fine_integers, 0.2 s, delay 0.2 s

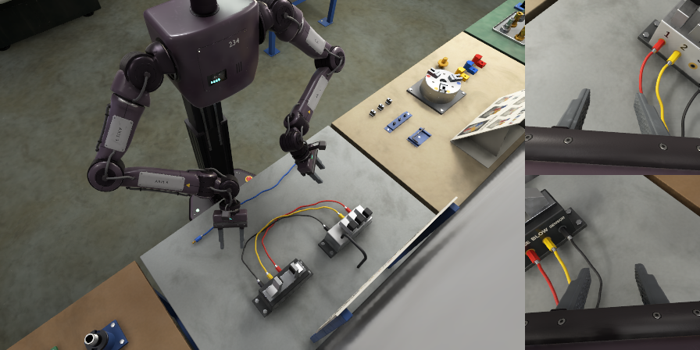R 467 -230 126, 56 -37 -74, -55 -84 0, 56. L 428 201 127, 46 40 -79, 66 -75 0, 56. Base. Camera 839 -374 1209, -42 31 -85, 58 81 0
46713,-23033,12627,26388,-7834,10104,5557,42773,20097,12716,-25965,-9874,-8806,5559,0,0,0

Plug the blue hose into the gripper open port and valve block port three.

41723,-25439,12323,24081,-11439,9267,5558,37125,21037,12449,-23573,-13146,-7962,5559,-4,-2,-1
